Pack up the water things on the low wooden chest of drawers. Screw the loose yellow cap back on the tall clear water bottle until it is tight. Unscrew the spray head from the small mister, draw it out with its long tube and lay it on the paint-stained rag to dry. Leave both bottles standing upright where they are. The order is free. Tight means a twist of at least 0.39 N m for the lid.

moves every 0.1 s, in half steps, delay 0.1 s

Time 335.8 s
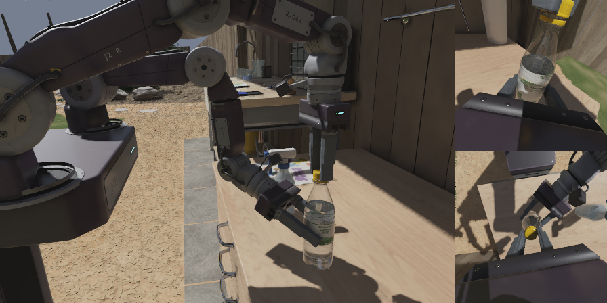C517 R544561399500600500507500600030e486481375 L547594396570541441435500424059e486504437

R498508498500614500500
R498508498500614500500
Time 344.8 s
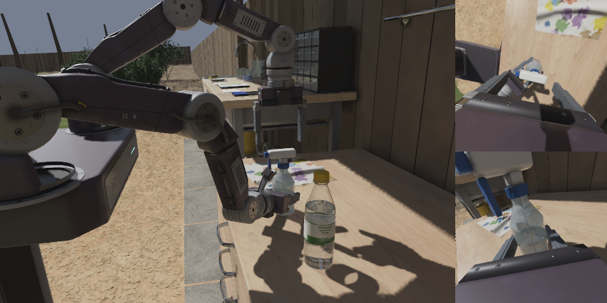C517 R538601466553526581584500445064e481525394 L532561460500600499599500513110e473471451

L500538498502498500500
L500534498
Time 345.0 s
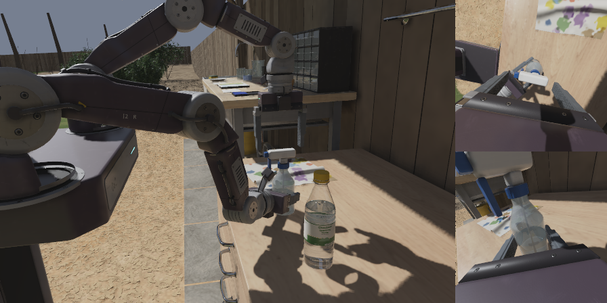C517 R538601466553526581584500445064e481525394 L532566460499600500599501514110e474473451

L498524498
L498514500500500498500
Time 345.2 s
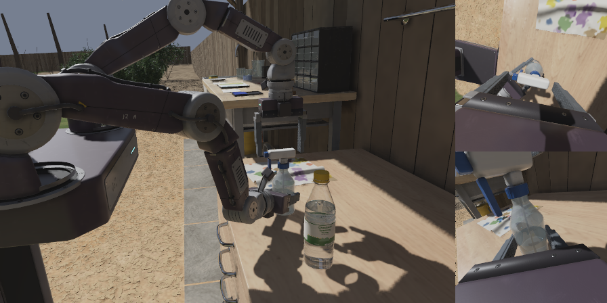C517 R538601466553526581584500445064e481525394 L532568460499600500599500514110e475474451

L498508500500500498460
L500502498500500500460
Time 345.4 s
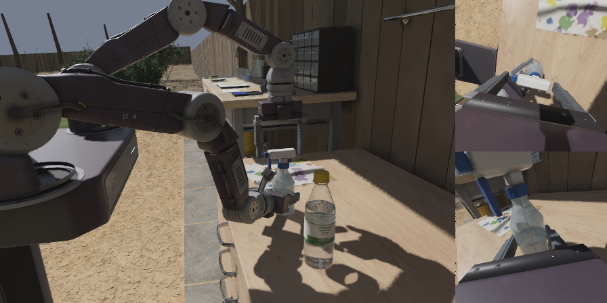C517 R538601466553526581584500445064e481525394 L532569461500600500599500514110e475474451

L498498498500500500460
L500498498500500500460
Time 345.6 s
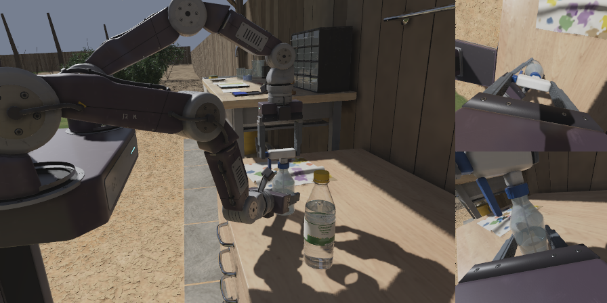C517 R538601466553526581584500445064e481525394 L532569461500600500599500514089e475475451

L500498498500498500490
L498498498500488500490
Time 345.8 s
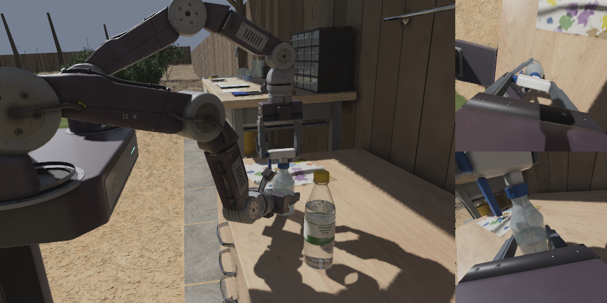C517 R538601466553526581584500445064e481525394 L532569461499600500599501514089e475475451

L498498496500474498490
L499498494500456498500
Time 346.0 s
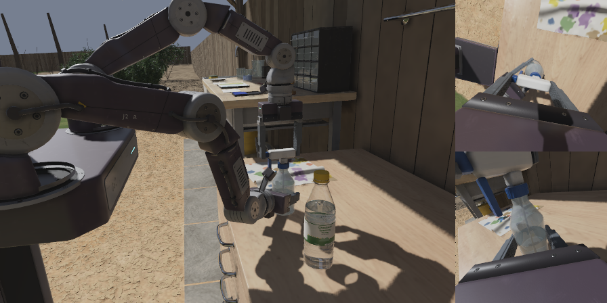C517 R538601466551526582585500447064e482525393 L532569460500600500598500521089e475474451

L501498494500436500500
L503498492500416500500
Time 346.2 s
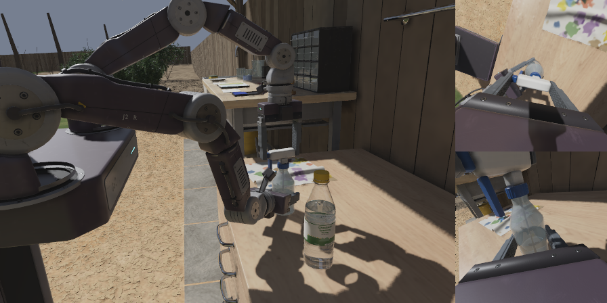C517 R538601466551526582585500447064e482525393 L533569460500600500591500542089e475475451

L503496492500402500500
L505496491500396500500
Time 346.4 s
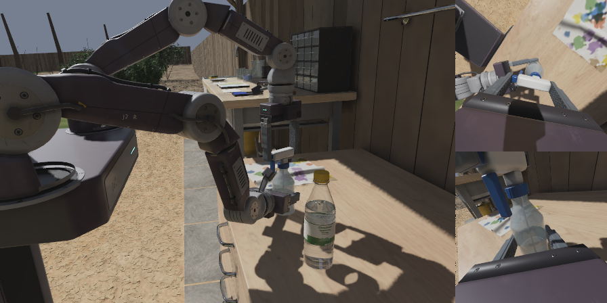C517 R538601466553526581584500445064e481525394 L533569459500600500563500577089e475475451

L505496491500398500500
L507496493500398500500
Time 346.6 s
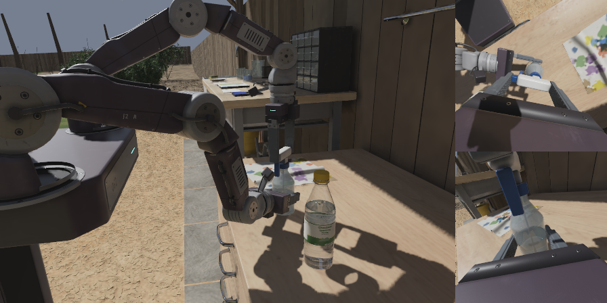C517 R538601466553526581584500445064e481525394 L534569458500600500531500595089e476476450

L507496495500398500500
L508496497500398500500
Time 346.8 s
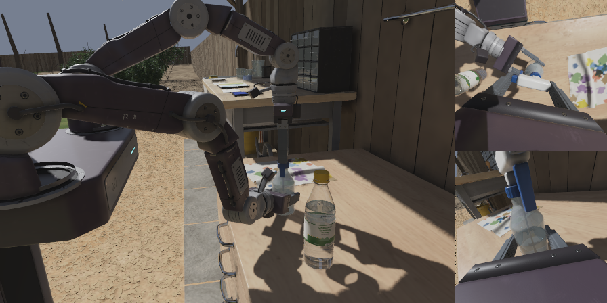C517 R538601465553526581584501445064e481525394 L535569458500600500493500600089e476477450

L506496499500398500500
L506496501500398498500
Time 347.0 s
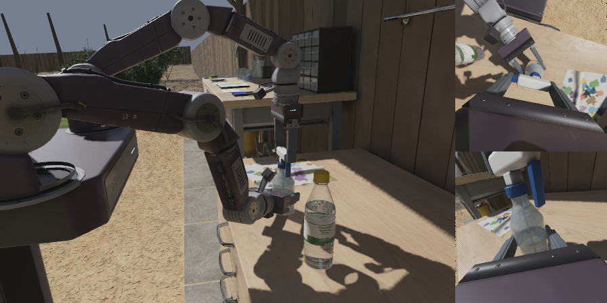C517 R538601465553526581584501445064e481525394 L536569459500600500457500590089e477478450

L504498502500398500500
L504498504500398500500
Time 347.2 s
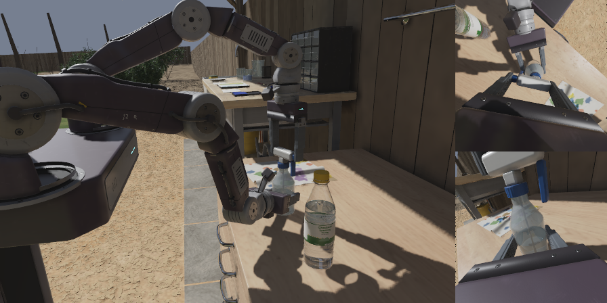C517 R538601465553526581584501445064e481525394 L537569459500600500427500568089e477479450

L503498506500398500500
L501498506500398500500
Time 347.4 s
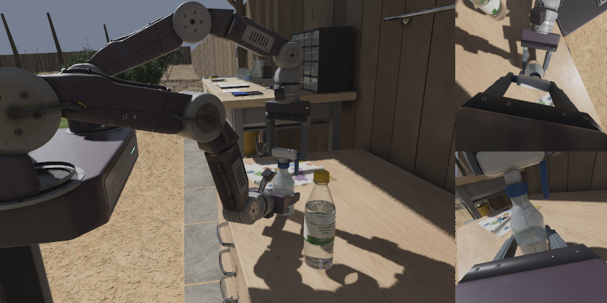C517 R538601465553526581584501445064e481525394 L538569460500600500411500545089e478479451

L499498506500396500500
L497498506500396500500
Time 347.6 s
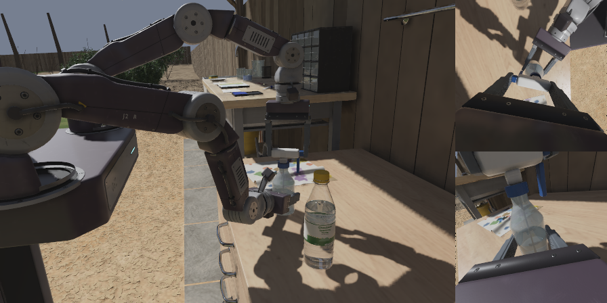C517 R538601465553526581584501445064e481525394 L538569461500600500400500499089e478480451

L497496508500398500500
L495496507500398500500
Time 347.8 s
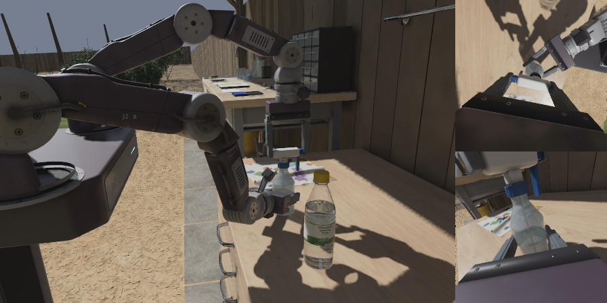C517 R538601465553526581584501445064e481525394 L538569462500600500407500463089e478480452

L493496507500398500500
L491496505500398500500
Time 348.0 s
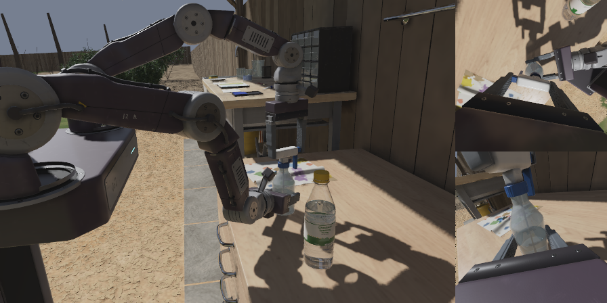C517 R538601465553526581584501445064e481525394 L537569463500600500427500431089e477479452

L490496503500398500500
L490496501500398500500
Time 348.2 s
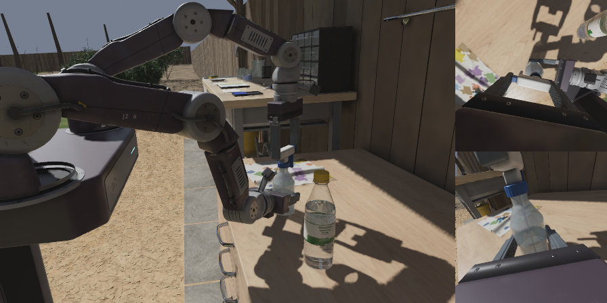C517 R538601465553526581584501445064e481525394 L536569464500600500458500409089e477479453

L490496501500404500521
L492496501500440500500
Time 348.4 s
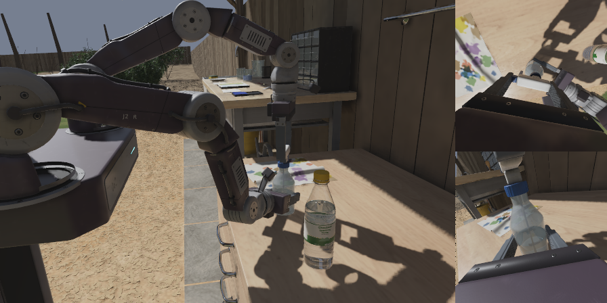C517 R538601465553526581584501445064e481525394 L535568464500600500483500401089e476478453

L496498498500478500500
hold
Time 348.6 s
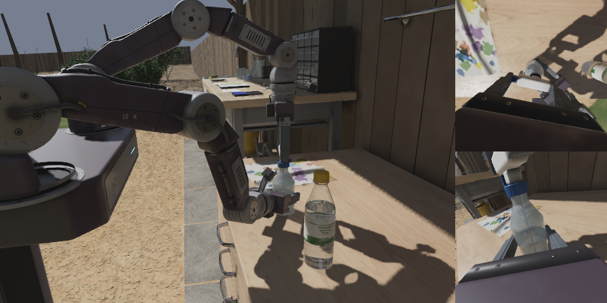C517 R538601466553526581584500445064e481525394 L535568464500600500493500400089e476477453

hold
hold
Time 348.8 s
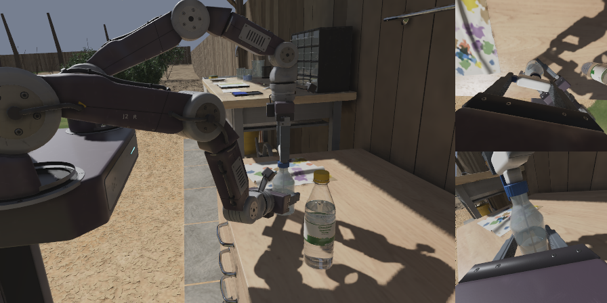C517 R538601466553526581584501445064e481525394 L535568464500600501493501400089e476477453

hold
hold
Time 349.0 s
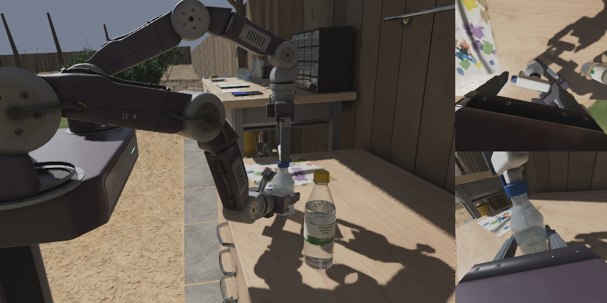C517 R538601466553526581584500445064e481525394 L535568464500600500493500400110e476477453

L498498498500504500500
L498498498500524500500
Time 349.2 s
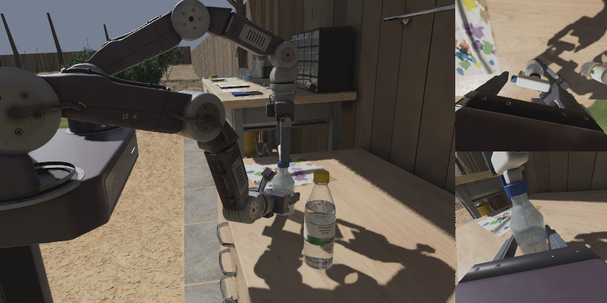C517 R538601466553526581584500445064e481525394 L535568464500600500492500400110e476477453

L498498498500548500500
L498498498500576500500
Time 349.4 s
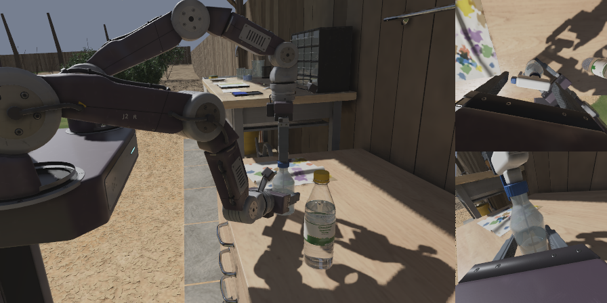C517 R538601466553526581584500445064e481525394 L535568464500600500475500403110e476477453

L500496498500598500500
L500496500500606500500
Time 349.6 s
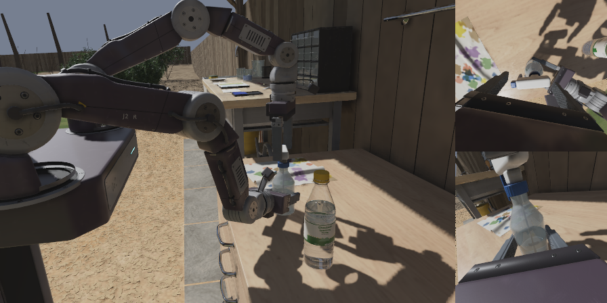C517 R538601466553526581584500445064e481525394 L535568464500600500443500418110e476477453

L498498500500608500500
L498498498500608500500
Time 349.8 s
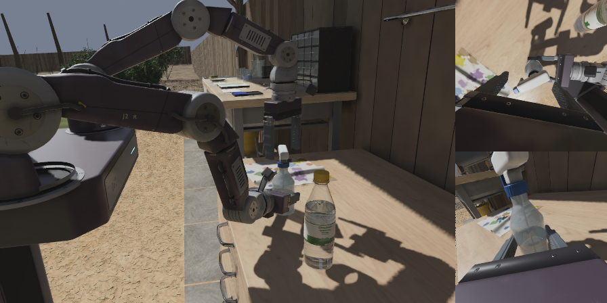C517 R538601466553526581584500445064e481525394 L535568464500600500416500446110e476477453

L498496498500608500500
L498496498500608500500
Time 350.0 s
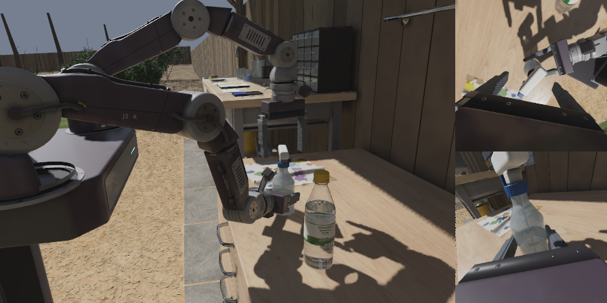C517 R538601466553526581584500445064e481525394 L535568464500600500401500483110e476477453

L498496498500606500500
L498496498502606498500
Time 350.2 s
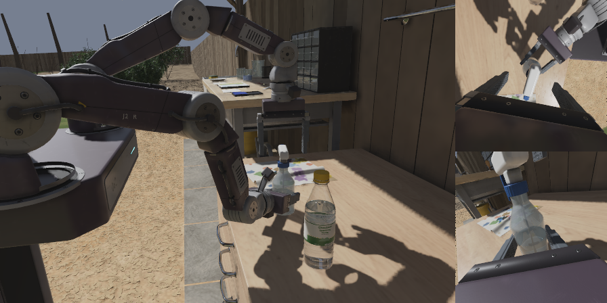C517 R538601466553526581584500445064e481525394 L535568464500600500403500523110e476477453

L500496498501606492500
L500498498504606481500
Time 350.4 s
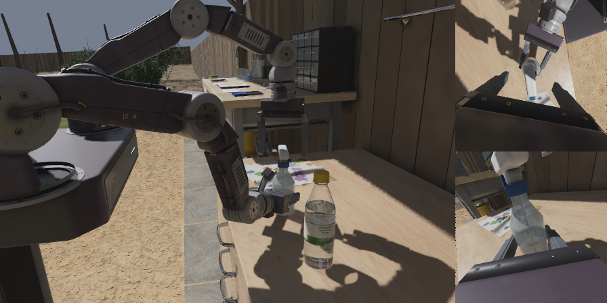C517 R538601466553526581584500445064e481525394 L535568464503600500419502558110e475475453

L500498498509602471500
L500498498514592462500
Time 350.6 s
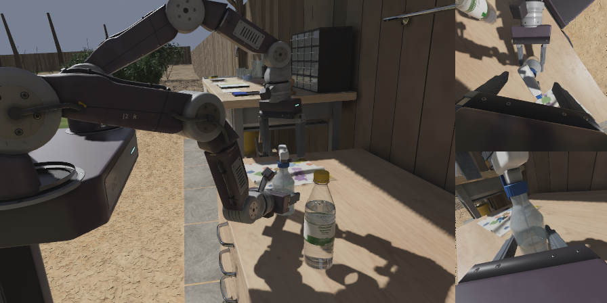C517 R538601466553526581584500445064e481525394 L535568464513599500447508585110e471469453

L502498496515584458500
L500496498518572462500
